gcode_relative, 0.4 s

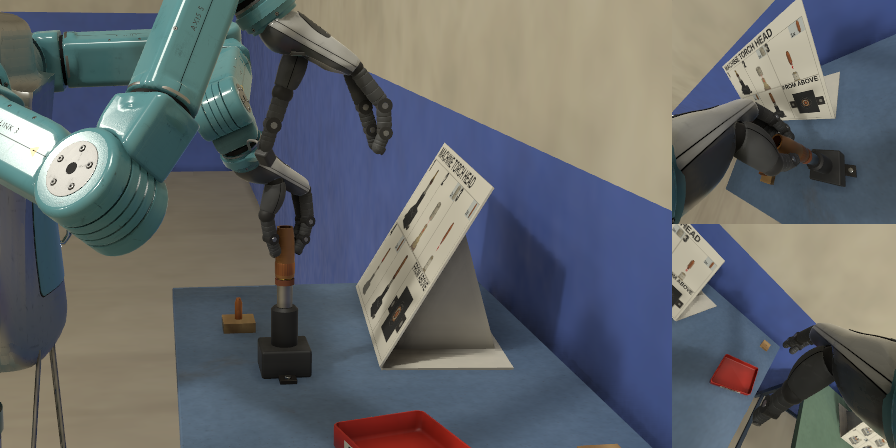R 457 -337 376, 0 0 -100, 100 0 0, 96, tips 15 -12 123, 24 105 124, 6 106 125. L 451 -2 182, 0 0 -100, -77 -64 0, 19, tips 15 -29 124, 25 -63 125, 7 -63 125. Base. Camera 302 -1497 545, 14 97 -22, 99 -14 2

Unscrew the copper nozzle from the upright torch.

T2 G91 G1 X-0.5 Y0.8 Z0.4 A0.2 B-0.1 C45.3 S3.6
T2 M100 (thumb) 0.7 -3.6 -1.2
T2 M100 (index) -1.1 1.3 -0.2
T2 M100 (middle) -0.6 1.2 -1.1
